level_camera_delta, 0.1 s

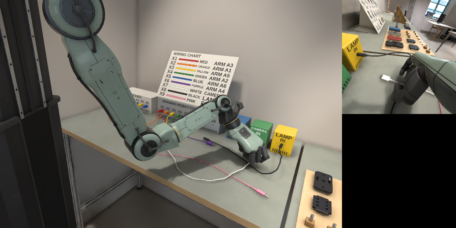R 356 466 756, 29 92 24, 56 4 -83, 16, tips 22 32 128, 23 82 131, 8 52 89, -14 48 80. Base. Camera 493, 2 36 93, 100 -4 0

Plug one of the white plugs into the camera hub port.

R500502500500502502499t500501500i500500500m500500500r500500499 B500500500
